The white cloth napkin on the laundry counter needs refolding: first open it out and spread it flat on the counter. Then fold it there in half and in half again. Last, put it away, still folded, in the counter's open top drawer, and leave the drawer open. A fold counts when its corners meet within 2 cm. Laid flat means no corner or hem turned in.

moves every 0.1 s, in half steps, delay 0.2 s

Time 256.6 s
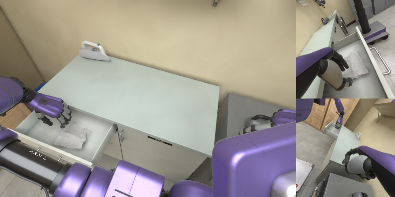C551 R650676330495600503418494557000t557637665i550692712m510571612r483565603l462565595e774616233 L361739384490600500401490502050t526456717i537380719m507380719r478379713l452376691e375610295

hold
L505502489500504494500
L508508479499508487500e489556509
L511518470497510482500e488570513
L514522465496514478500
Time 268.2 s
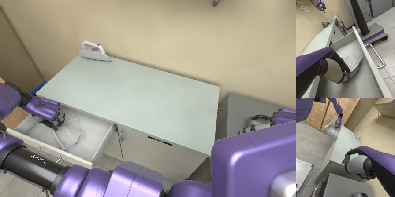C551 R650676330495600503418495557000t557637665i550692712m510571612r483565603l462565595e774616233 L355745383497600500400497507000t526431718i536409721m506413719r478412713l452409691e372625296

L509424505501512504500
L503428505501510504500
L496430505503510505500
L490430505503508505500i499518493
L481430507500506506500
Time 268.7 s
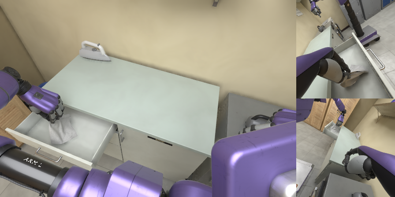C551 R650676330495600503418494557000t557637665i550692712m510571612r483565603l462565595e774616233 L357725385490599502402490518000t526431718i536408721m506413719r478412713l452409691e372616291

L477434508500506506500e505514535
L474438509500506506500
L475444507502506507500
L478450504502506507500
L483460501500504506500
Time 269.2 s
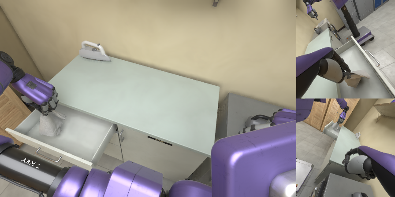C551 R650676330495600503418494557000t557637665i550692712m510571612r483565603l462565595e774616233 L352707388484599504405484525000t527430718i538408721m506413719r478412713l452409691e373612291

L489472501500502506500
L496486501
hold
L501500496
hold
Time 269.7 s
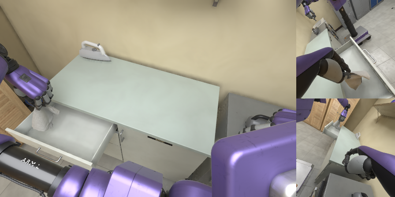C551 R650676330495600503418494557000t557637665i550692712m510571612r483565603l462565595e774616233 L347697390480598506406480528000t527430718i538408721m506413719r478412713l452409691e374612292

hold
hold
hold
hold
hold
hold
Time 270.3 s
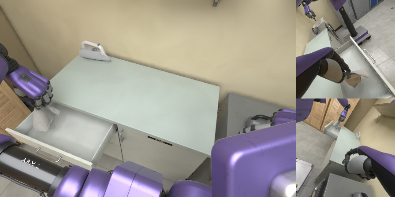C551 R650676330495600503418494557000t557637665i550692712m510571612r483565603l462565595e774616233 L347697390480598506406479528000t527430718i538408721m506413719r478412713l452409691e374612292

hold
hold
hold
hold
hold
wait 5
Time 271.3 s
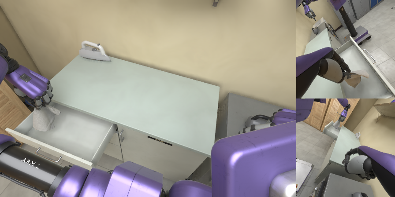C551 R650676330495600503418494557000t557637665i550692712m510571612r483565603l462565595e774616233 L347697390480598506406479528000t527430718i538408721m506413719r478412713l452409691e374612292

hold
hold
hold
hold
hold
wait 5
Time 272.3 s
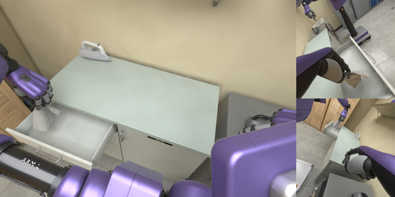C551 R650676330495600503418494557000t557637665i550692712m510571612r483565603l462565595e774616233 L347697390480598506406479528000t527430718i538408721m506413719r478412713l452409691e374612292

hold
hold
hold
hold
hold
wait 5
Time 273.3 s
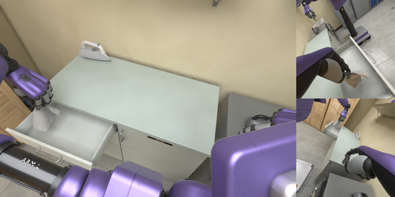C551 R650676330495600503418494557000t557637665i550692712m510571612r483565603l462565595e774616233 L347697390480598506406479528000t527430718i538408721m506413719r478412713l452409691e374612292

hold
hold
hold
hold
hold
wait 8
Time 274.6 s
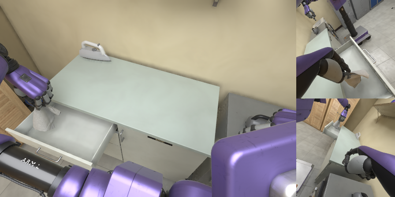C551 R650676330495600503418494557000t557637665i550692712m510571612r483565603l462565595e774616233 L347697390480598506406479528000t527430718i538408721m506413719r478412713l452409691e374612292

hold
hold
hold
hold
hold
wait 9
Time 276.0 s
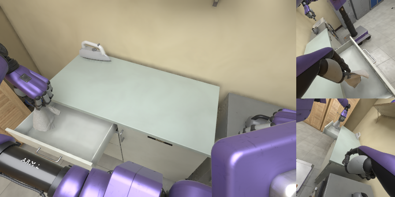C551 R650676330495600503418494557000t557637665i550692712m510571612r483565603l462565595e774616233 L347697390480598506406479528000t527430718i538408721m506413719r478412713l452409691e374612292

hold
hold
hold
hold
hold
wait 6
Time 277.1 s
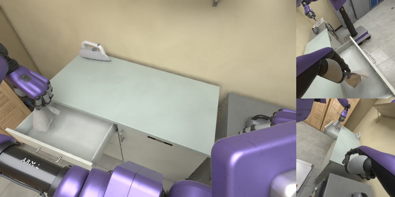C551 R650676330495600503418494557000t557637665i550692712m510571612r483565603l462565595e774616233 L347697390480598506406479528000t527430718i538408721m506413719r478412713l452409691e374612292

hold
hold
hold
hold
hold
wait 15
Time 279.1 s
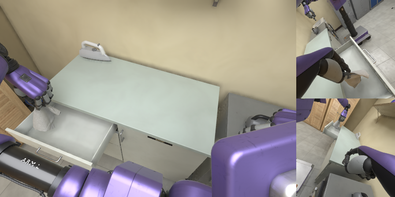C551 R650676330495600503418494557000t557637665i550692712m510571612r483565603l462565595e774616233 L347697390480598506406479528000t527430718i538408721m506413719r478412713l452409691e374612292

hold
hold
hold
hold
hold
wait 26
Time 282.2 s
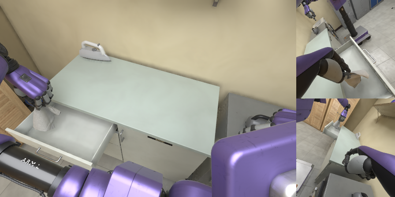C551 R650676330495600503418494557000t557637665i550692712m510571612r483565603l462565595e774616233 L347697390480598506406479528000t527430718i538408721m506413719r478412713l452409691e374612292

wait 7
L501498496501492498500
L499498498501482498500
L496498499501474498500
L496500501501470496500
L496498501503468497500e501504513
L494498500503468497500
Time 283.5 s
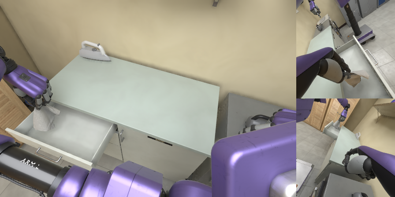C551 R650676330495600503418494557000t557637665i550692712m510571612r483565603l462565595e774616233 L347697390481598503403480516000t527430718i538408721m506413719r478412713l452409691e373612292

L494496500503468497500
L494498500503466497500
L494498500503466497500
L494498500505468497500
L494496500505468497500
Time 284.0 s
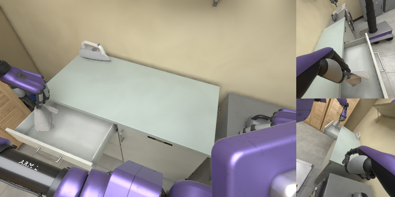C551 R650676330495600503418494557000t557637665i550692712m510571612r483565603l462565595e774616233 L345697391484599497403484484000t526430718i538408721m506413719r478412713l452409691e373610288

L494496500503468497500
L494498500503468497500e495512490
L494498500503468497500
L494498500505468497500e494510484
L494498500505466497500e493512481
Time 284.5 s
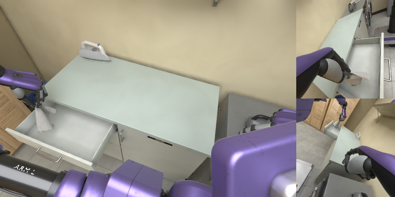C551 R650676330495600503418494557000t557637665i550692712m510571612r483565603l462565595e774616233 L344697392489599494412487453000t526430718i538408721m506413719r478412713l452409691e372608281

L493498502504466499500
L493498502504468499500
L495498503506468500500e497502482
L493498504506468500500
L493498504506468500500e499500483
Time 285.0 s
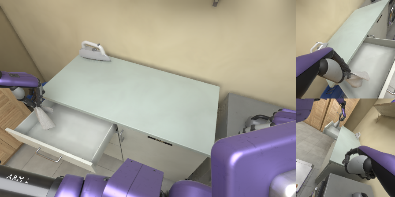C551 R650676330495600503418494557000t557637665i550692712m510571612r483565603l462565595e774616233 L342697394494599492432490427000t526430718i538408721m506413719r478412713l452409691e371606272

L491498504506468500500
L493498504508468500500
L493500504508468500500
L493500504506466500500
L493500504506466500500e515462504
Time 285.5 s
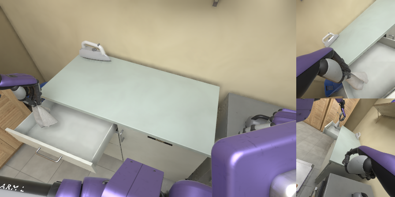C551 R650676330495600503418494557000t557637665i550692712m510571612r483565603l462565595e774616233 L341698396497600494459493409000t526430718i538408721m506413719r478412713l452409691e371603263

L493498504506468502500
L495498503506468502500
L495498505506468500500
L493500504506468502500
L493500504506468502500
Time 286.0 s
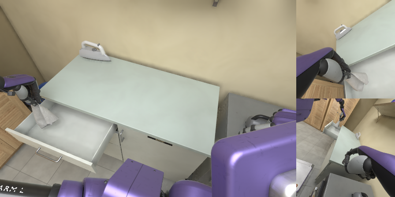C551 R650676330495600503418495557000t557637665i550692712m510571612r483565603l462565595e774616233 L339698398499600496490496401000t526430718i538408721m506413719r478412713l452409691e375593258

L495498505506468502500
L493500504504466501500
L493502504503466503500e541434566
L495504505501468504500e544438573
L496502507501468504500e551438585
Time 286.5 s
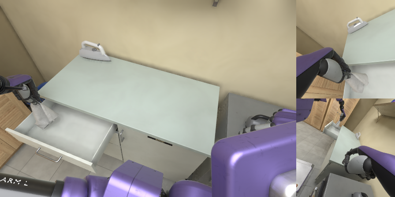C551 R650676330495600503418495557000t557637665i550692712m510571612r483565603l462565595e774616233 L337698400501600500523499403000t526430718i538408721m506413719r478412713l452409691e383579262

L494500507501468504500e558438596
L496502505501470502500
L495502505501472502500e569446614
L495504505501472502500e572454618
L494502507501472504500e579460624
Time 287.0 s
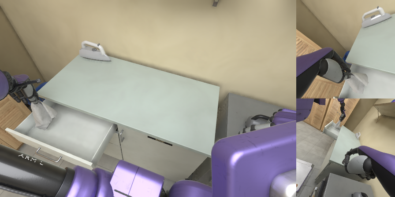C551 R650676330496600503418495557000t557637665i550692712m510571612r483565603l462565595e774616233 L336700403500600501553501415000t526430718i538408721m506413719r478412713l452409691e395563276

L494502507499472504500e584468628
L495502505499470504500e585478631
L493502504499468504500
L494502507499468504500e585498626
L494502507499470504500e577508616
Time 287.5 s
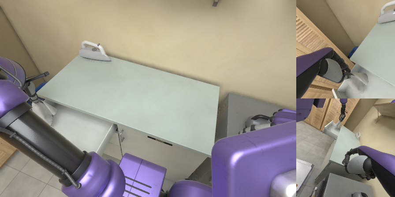C551 R650676330495600503418494557000t557637665i550692712m510571612r483565603l462565595e774616233 L334701405499600502575502433000t526430718i538408721m506413719r478412713l452409691e412553298

L495502505499472504500e572514606
L495500503499476502500
L497500503499484502500
hold
hold
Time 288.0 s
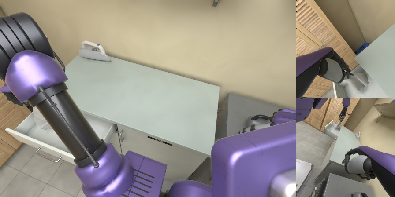C551 R650676330495600503418494557000t557637665i550692712m510571612r483565603l462565595e774616233 L333702407498600502590503457000t526430718i538408721m506413719r478412713l452409691e428553319

L497496497499500502500
hold
hold
hold
hold
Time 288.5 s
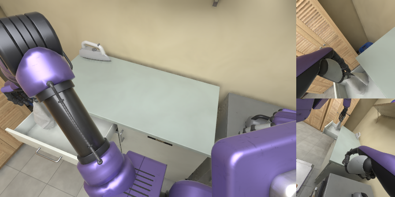C551 R650676330495600503418494557000t557637665i550692712m510571612r483565603l462565595e774616233 L332702407497600501592504460000t526430718i538408721m506413719r478412713l452409691e431553322

L499496496
hold
L499496498
hold
hold
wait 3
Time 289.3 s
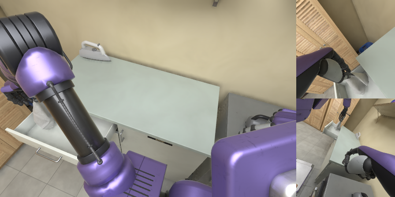C551 R650676330495600503418494557000t557637665i550692712m510571612r483565603l462565595e774616233 L332702407496600501592504460000t526430718i538408721m506413719r478412713l452409691e431553322

hold
hold
hold
hold
hold
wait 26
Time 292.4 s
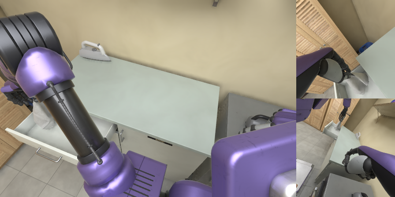C551 R650676330495600503418494557000t557637665i550692712m510571612r483565603l462565595e774616233 L332702407496600501592504460000t526430718i538408721m506413719r478412713l452409691e431553322

hold
hold
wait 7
L507510491500508500500
L517522484501518498500
L532530476501516498500
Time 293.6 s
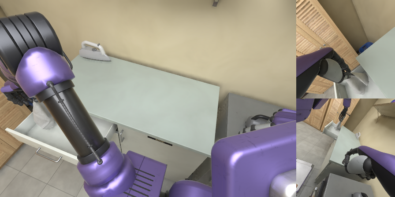C551 R650676330495600503418494557000t557637665i550692712m510571612r483565603l462565595e774616233 L332702407496600501592504460000t526430718i538408721m506413719r478412713l452409691e431553322

L539528474501510498500
L540522478499506498500e527504531
L531516480e508504515
L524514482e496504501
L522516481499500498500e482504489
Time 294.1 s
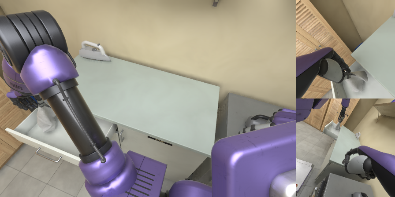C551 R650676330495600503418495557000t557637665i550692712m510571612r483565603l462565595e774616233 L340709403497600502586503449000t526430718i538408721m506413719r478412713l452409691e434552324

L526520481497502497500e465502471
L529518479e452500457
L532522476501502498500e437500443
L536526477502500499500e439510451
L541532479502494499500e453518474
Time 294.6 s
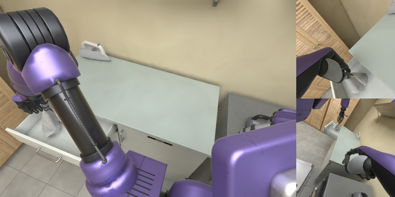C551 R650676331495600503418494557000t557637665i550692712m510571612r483565603l462565595e774616233 L347713398498600499586501448000t526430718i538408721m506413719r478412713l452409691e433550319

L538534490501486504500e459530497
L530532498502476509500e465540521
L522532502501472511500e469548541
L520534504501472511500e467558549
L521534506501472511500e466568555
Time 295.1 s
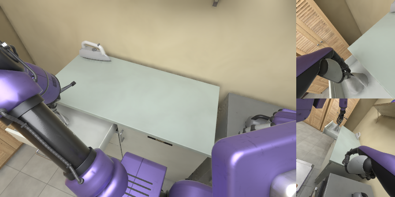C551 R650676330495600503418494557000t557637665i550692712m510571612r483565603l462565595e774616233 L356719397492600503591509458000t526429718i538408721m506413719r478412713l452409691e415554304

L521534506501470511500e475570566
L521532506501472511500
L519532506501474511500
L518530503502478509500
L515526500500482506500
